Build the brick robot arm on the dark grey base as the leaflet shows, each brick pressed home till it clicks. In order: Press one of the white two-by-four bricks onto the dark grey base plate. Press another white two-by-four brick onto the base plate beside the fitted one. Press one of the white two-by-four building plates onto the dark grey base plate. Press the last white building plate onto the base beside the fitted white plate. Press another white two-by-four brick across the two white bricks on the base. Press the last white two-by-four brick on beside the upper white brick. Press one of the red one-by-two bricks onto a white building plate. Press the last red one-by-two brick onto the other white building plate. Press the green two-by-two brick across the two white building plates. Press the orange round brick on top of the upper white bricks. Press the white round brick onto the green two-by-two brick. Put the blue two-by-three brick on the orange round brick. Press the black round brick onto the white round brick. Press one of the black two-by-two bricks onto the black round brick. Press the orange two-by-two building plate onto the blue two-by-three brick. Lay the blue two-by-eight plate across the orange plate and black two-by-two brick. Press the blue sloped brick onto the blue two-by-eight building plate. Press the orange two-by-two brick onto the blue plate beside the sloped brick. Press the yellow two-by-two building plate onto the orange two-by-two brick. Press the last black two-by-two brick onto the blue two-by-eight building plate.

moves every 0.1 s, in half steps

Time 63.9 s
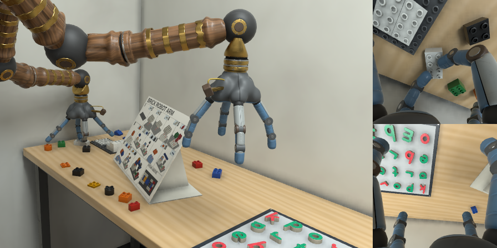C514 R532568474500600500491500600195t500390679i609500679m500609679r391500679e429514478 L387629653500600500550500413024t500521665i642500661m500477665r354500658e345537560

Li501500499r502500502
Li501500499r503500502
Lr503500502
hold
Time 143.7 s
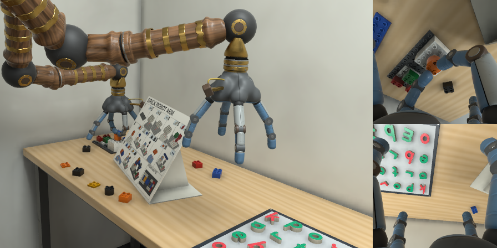C514 R532568474500600500491500600195t500390679i609500679m500609679r391500679e429515479 L430617640500600500562500422018t500518663i639500664m500481663r367500667e360542563

L498502499
L495500497
L497500497
L499502496
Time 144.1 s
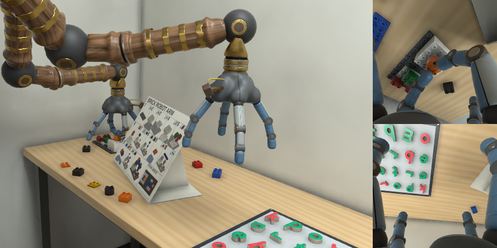C514 R532568474500600500491500600195t500390679i609500679m500609679r391500679e429515479 L430618640500600500562500421018t500518663i639500664m500481663r367500667e360542563

L499510496
L499520498
L499518498
hold
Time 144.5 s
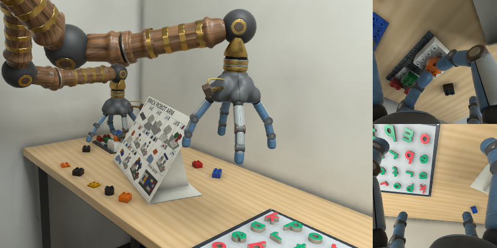C514 R531568474500600500491500600195t500390679i609500679m500609679r391500679e429514479 L430619640500600500562500421018t500518662i639500664m500480662r367500667e360542563

hold
L499500498
L499492498
L499490498t500499499m500501499
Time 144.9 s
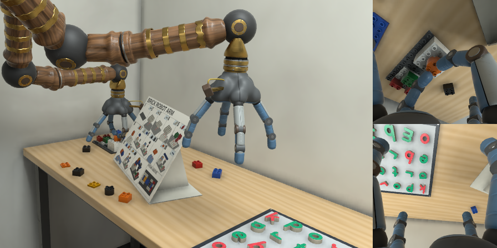C514 R532568474500600500491500600195t500390679i609500679m500609679r391500679e429515479 L430619640500600500562500421018t500518663i639500664m500480663r367500667e360542563

L499488496t500501499m500499499
L499480496t500502499m500498499
L498474501500502500500t500500499m500501500r499500499
L501476520500510500500t500506500i504500497m500495500r494500496
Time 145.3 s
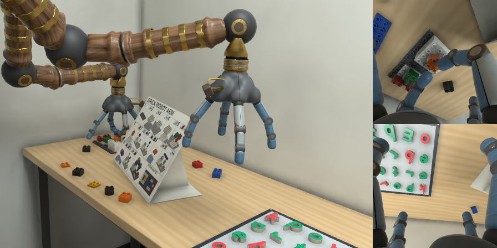C514 R532568474500600500491500600195t500390679i609500679m500609679r391500679e429515479 L430615640500600500561500421020t500519662i639500664m500479662r367500667e360542563

L508480545500522500500t500506501i505500495m500496501r491500494
L523488568500538500500i505500495r492500494
L543496581500550500500i505500496r494500495
L570502572501556498500i503500497
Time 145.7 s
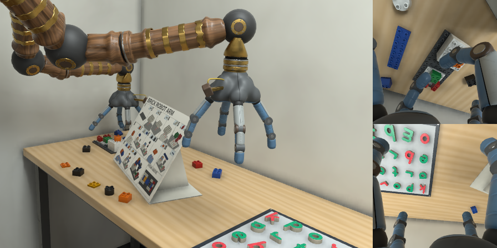C514 R531568474500600500491500600195t500390679i609500679m500609679r391500679e429515479 L436614655499600499538500407029t500524663i640500663m500476663r357500660e363532581

L591508552501560498500i503500497r497500497
L601512520501558498500i505500496
L600514493503552497500i503500497
L577516479503540497500
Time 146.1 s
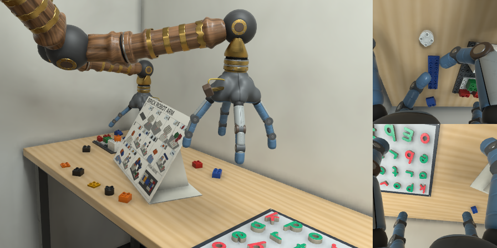C514 R532568474500600500491500600195t500390679i609500679m500609679r391500679e429515478 L458617661499600499495499400030t500525663i640500662m500476663r355500658e380522595

L547516476501528498500i505500496
L520510484501516498500i504500497
L504502493
Li505500496
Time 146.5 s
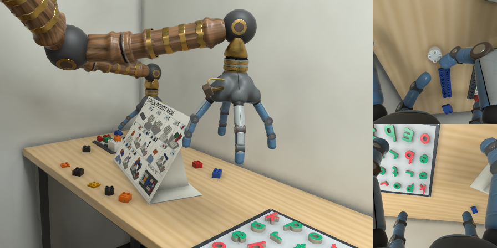C514 R532568474500600500491500600195t500390679i609500679m500609679r391500679e428515478 L464619658500600500481500402030t500525663i642500661m500476663r354500657e384522596

Li504500496
hold
Li503500497
Li503500497
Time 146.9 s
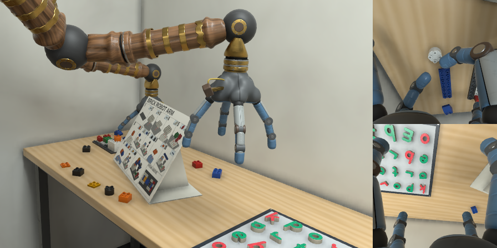C514 R532568474500600500491500600195t500390679i609500679m500609679r391500679e428515478 L464619658500600500482500402030t500525663i642500661m500476663r354500657e384522596

L499496496
hold
Li503500497
hold
Li503500497
L497508497i503500497
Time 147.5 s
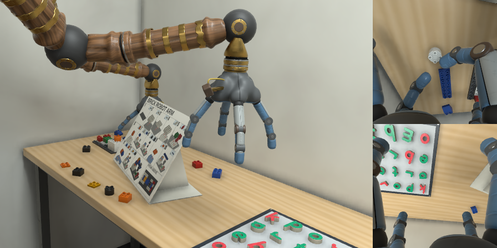C514 R532568474500600500491500600195t500390679i609500679m500609679r391500679e428515479 L465619658500600500482500402030t500525663i640500662m500476663r354500657e384522596

L497530497i503500497
L498544499i506500495
L498542499i507500494
L498530499i505500496
